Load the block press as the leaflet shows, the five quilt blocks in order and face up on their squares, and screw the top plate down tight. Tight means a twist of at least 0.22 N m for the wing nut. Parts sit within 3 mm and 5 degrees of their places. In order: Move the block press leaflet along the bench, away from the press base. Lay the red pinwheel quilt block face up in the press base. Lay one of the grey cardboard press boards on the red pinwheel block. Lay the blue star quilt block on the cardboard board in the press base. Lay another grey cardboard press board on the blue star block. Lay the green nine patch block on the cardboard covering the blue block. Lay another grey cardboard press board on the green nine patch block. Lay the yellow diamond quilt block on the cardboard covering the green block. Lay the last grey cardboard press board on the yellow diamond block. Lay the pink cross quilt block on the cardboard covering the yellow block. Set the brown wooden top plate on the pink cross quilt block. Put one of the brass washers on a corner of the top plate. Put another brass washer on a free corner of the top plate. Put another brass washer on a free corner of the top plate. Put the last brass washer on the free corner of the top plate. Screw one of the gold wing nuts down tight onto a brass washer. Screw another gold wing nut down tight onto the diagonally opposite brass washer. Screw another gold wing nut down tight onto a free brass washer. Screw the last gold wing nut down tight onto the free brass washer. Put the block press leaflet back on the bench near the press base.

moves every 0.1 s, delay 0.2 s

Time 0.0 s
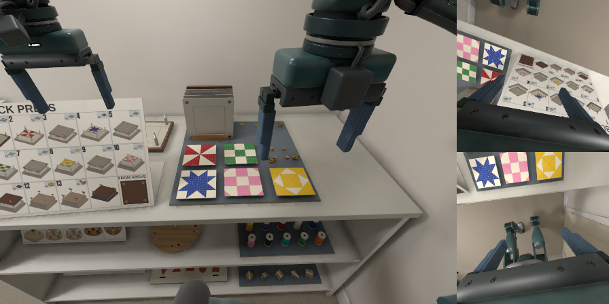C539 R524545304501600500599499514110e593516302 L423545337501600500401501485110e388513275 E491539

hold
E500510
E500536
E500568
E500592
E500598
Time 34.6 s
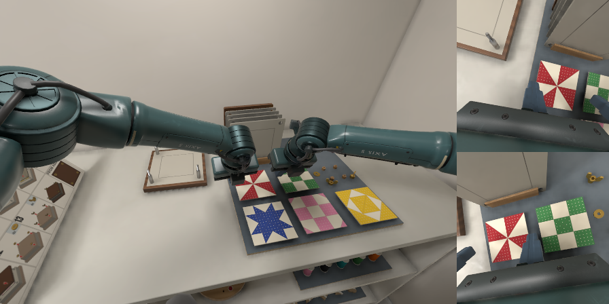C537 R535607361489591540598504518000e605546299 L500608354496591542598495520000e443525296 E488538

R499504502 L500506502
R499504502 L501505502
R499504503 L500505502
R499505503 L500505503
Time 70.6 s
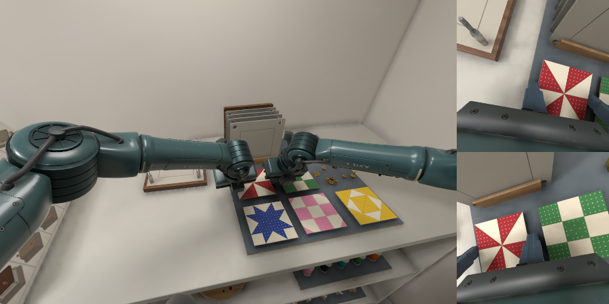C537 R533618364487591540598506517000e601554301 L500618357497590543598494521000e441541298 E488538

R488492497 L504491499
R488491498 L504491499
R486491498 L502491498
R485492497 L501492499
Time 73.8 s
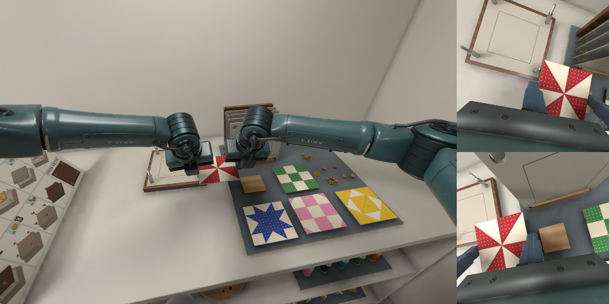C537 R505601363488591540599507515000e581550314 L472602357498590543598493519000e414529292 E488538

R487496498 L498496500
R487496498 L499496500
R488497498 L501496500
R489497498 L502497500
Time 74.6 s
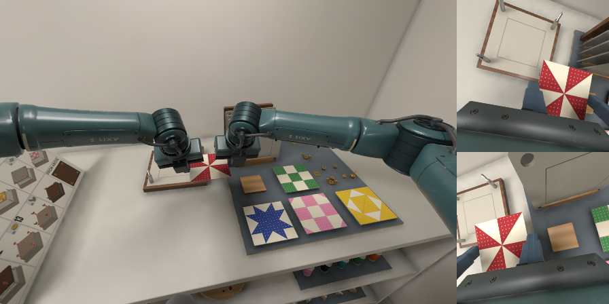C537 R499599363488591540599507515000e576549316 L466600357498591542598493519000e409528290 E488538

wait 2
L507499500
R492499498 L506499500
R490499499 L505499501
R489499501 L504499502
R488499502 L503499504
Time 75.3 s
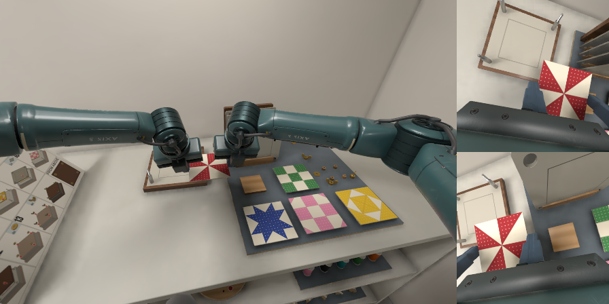C537 R498599363488591540599506515000e576549316 L466600357498591542598493519000e409528290 E488538

R487498503 L501499505
R485498503 L500499505
R484499504 L499499506
R484499504500499502500 L499499507
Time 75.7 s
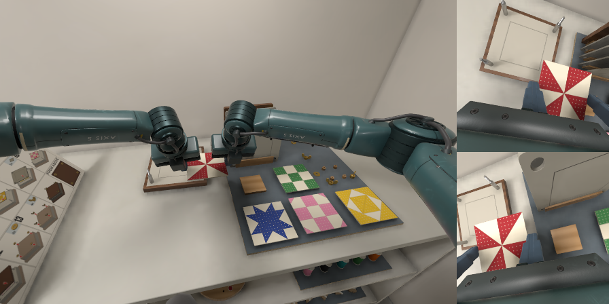C537 R497599365488591540599506515000e573549317 L464600358498591542598493519000e408528290 E488538

R484499504 L499499507
R484498504 L499499507
R483498504 L499499507500502498500
R484499504 L499499507
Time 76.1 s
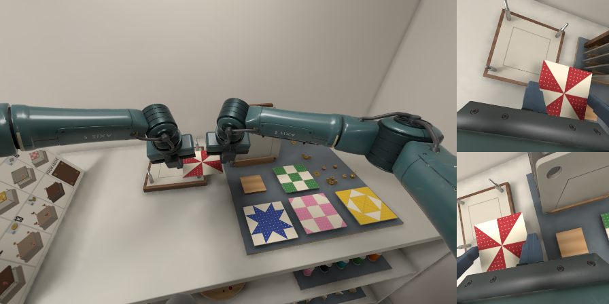C537 R493599368489591540599506514000e569549318 L460600361498591542598493519000e407529290 E488538

R484499504 L499499506
R484499504 L500499505
R484499504500499503500 L499499506
R484499504 L499499507
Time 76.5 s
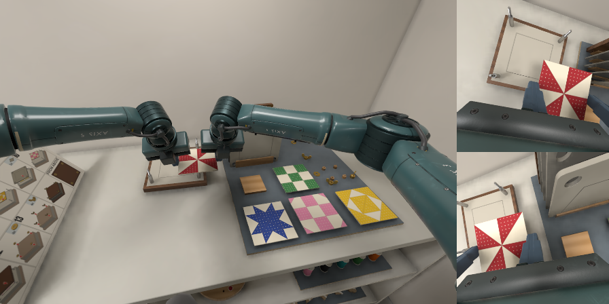C537 R489599370489591540599506514000e565549319 L456600364498591542598493518000e406530289 E488538

R484499504 L499499507
R483499504 L499499507501502498500
R483499504 L499499507
R484499504 L499499507
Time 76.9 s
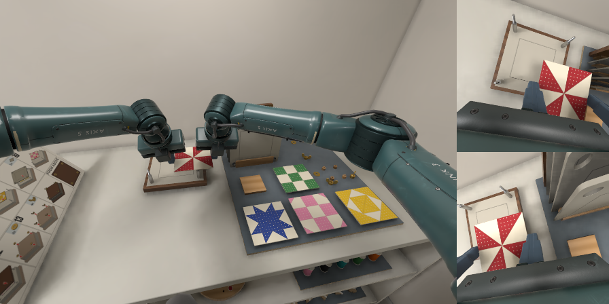C537 R486599373488591540599507514000e560549319 L453600367498591542598493518000e405531289 E488538

R484498503500499502500 L500499506
R483498503 L500499506
R483499504 L499499507
R483499504 L499500507
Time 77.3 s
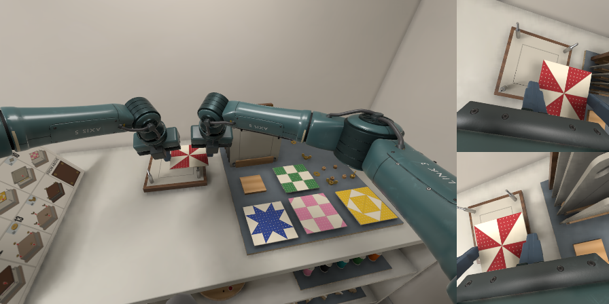C537 R482599376488591541599507513000e555549320 L449600370498591542598493518000e404532289 E488538

R483499504 L500500507
R483499504 L500499507
R483499503 L500499507500502498500
R483498503 L500499507
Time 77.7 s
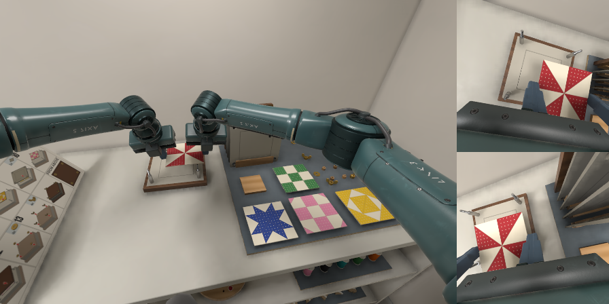C537 R478599379489591541599506513000e550549320 L445600373498591542598493518000e404533289 E488538

R483498504 L500499507
R483498504500499502500 L500499507
R483499503 L500500506
R483499503 L500500506
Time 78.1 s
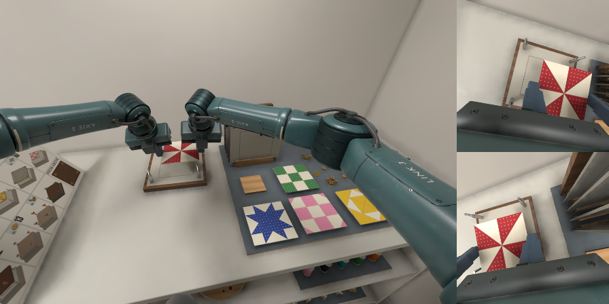C537 R474599382489591540599506513000e545549320 L442600376499591542598493517000e404534289 E488538

R483499504 L501500507
R483500503 L501500506
R485501502 L502501505
R486502501 L504503504501502498500
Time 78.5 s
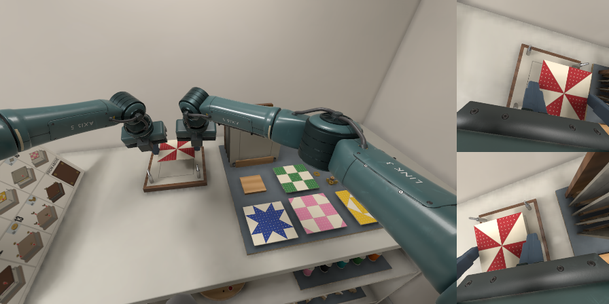C537 R471600385489591541599506513000e538548319 L438600378499591542598493517000e405535289 E488538

R487504500 L506506504
R489507498 L507507503
R490508497 L509508501
R491509497 L509508500
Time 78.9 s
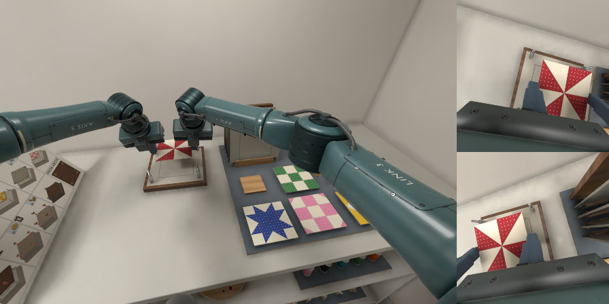C537 R468601386489591541599506513000e534549318 L435602380499591542598493517000e405537290 E488538

R491509497 L509509500
R491510496 L509510501
R491510496 L510510501
R491510497 L510510500
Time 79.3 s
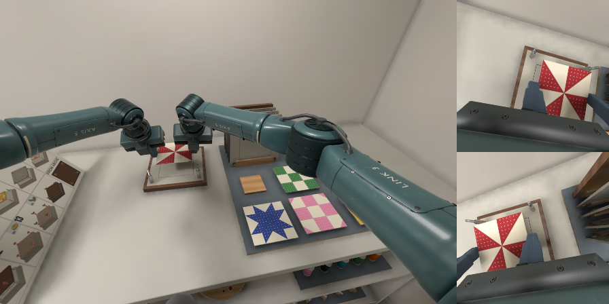C537 R468605387489591541599506513000e533551317 L435606380499591542598493517000e406539290 E488538

R491510497 L510510500
R491509496 L509510500
R491508496 L510509500
R491507497 L510508500
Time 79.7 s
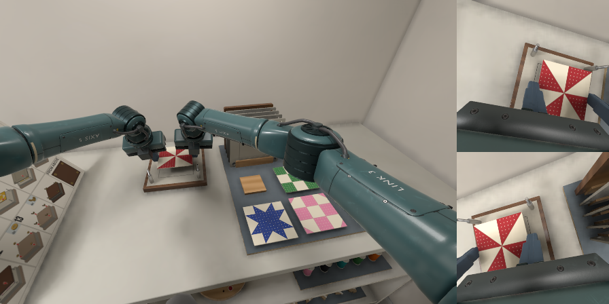C537 R468610387489591541599506513000e532553317 L435610380499591542598493517000e406541290 E488538

R491506497 L510506501
R491504496 L510504501
R491503496 L510503500
hold
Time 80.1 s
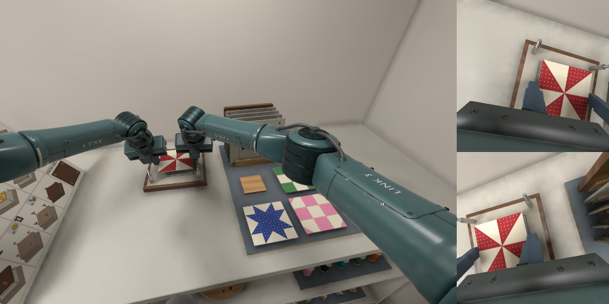C537 R468613387489591541599506513000e532554316 L435614380499591542598494517000e407543290 E488538

hold
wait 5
R490500496 L510500500500502498500
R490501495500499503500 L510501500
R490501495 L510502499
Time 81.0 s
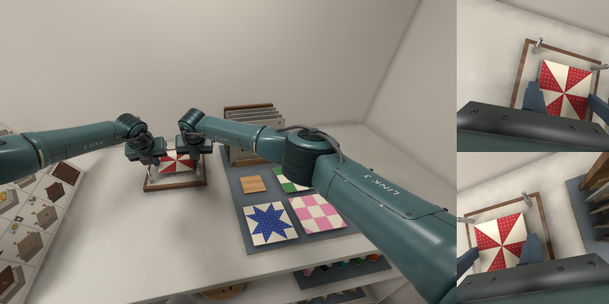C537 R468614387489591541599506513000e532555316 L435615380499591542598494517000e407544291 E488538

R490500495500500502500 L510502499
R490501495 L510501500500503498500
R490501495 L510501500
R491501496 L510501500
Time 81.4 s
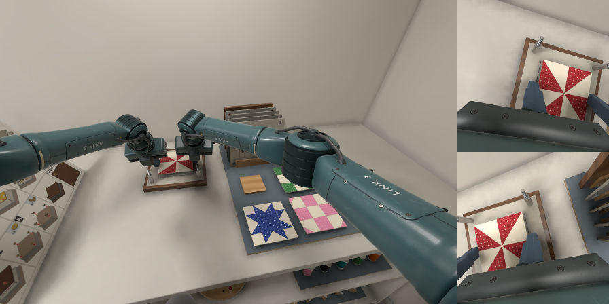C537 R468615386490591541599506511000e531555316 L435615380498591542598494517000e407544290 E488538

R491501496 L510502500
hold
R491500497
hold
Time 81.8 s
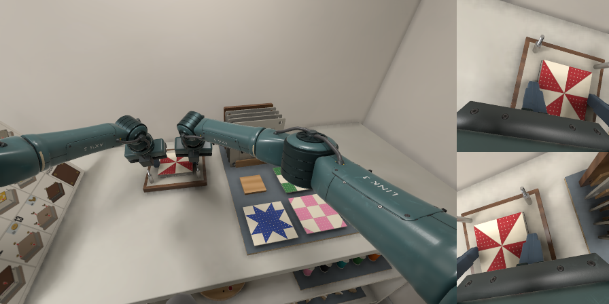C537 R468616386490591541599506511000e531556316 L435616380499591542599494516000e407545290 E488538

hold
hold
R493499497 L508500500
R495499497 L506499499
R497499498 L504499499
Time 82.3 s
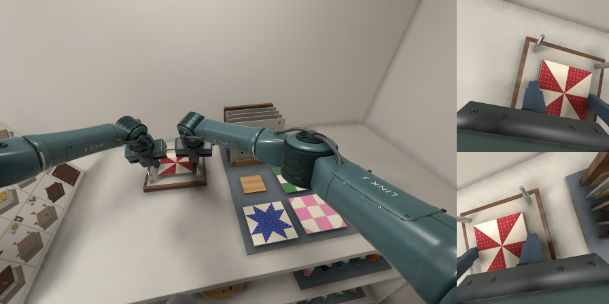C537 R468616386490591541599506511000e531556316 L435617380499591542599494516000e407545290 E488538

R499499499 L502499499
R501499499 L500499499
R503499500 L498499499
L497499500500500499500
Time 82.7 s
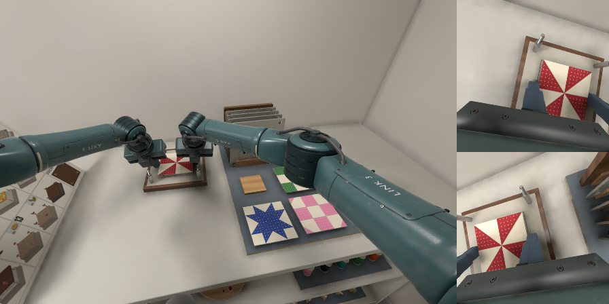C537 R468616385488591541599507512000e533556316 L435616380500591542599493515000e406545290 E488538

hold
hold
hold
hold
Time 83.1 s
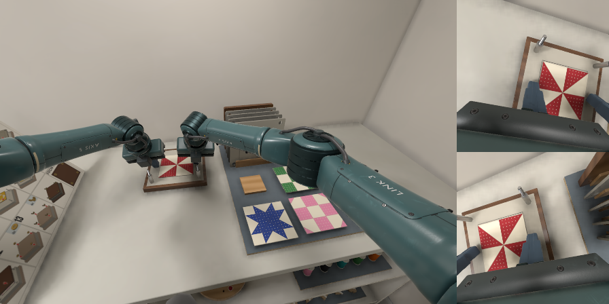C537 R469616385488590541599508513000e534556317 L434616380502591542599492514000e405545290 E488538

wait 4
R500497499 L500498499
R501494499 L500495499
R502489499 L499490498
R503484499 L500487497
R504478497499502500500 L501486496499500500500
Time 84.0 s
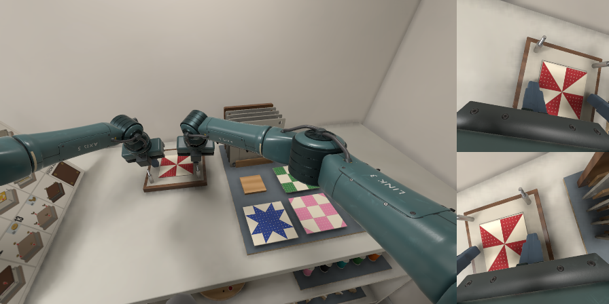C537 R469614385488590541599508513000e535555317 L434615379501591542599492514000e405544289 E488538

R507475496498504500500 L502487495498500500500
R511472495498506500500 L504490494497500499500
R512471493497508500500 L505494493495500499500
R513469492496510500500 L506496492494500499500
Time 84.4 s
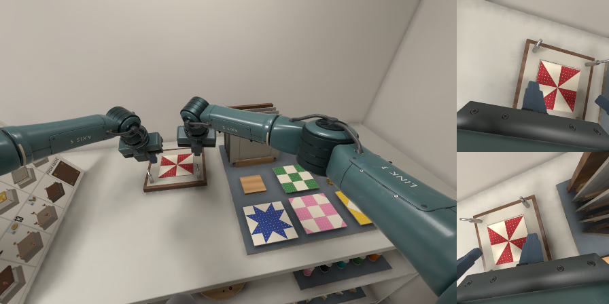C537 R472604384489591540599508508000e539551319 L435609377502591541599492514000e403541289 E488538

R514468492496511500516 L507496492495500499500
R515470493496511500500 L507497492495500499500
R515474493495511500500 L508498493494500499500
R515479495494513501500 L508501493494500500500
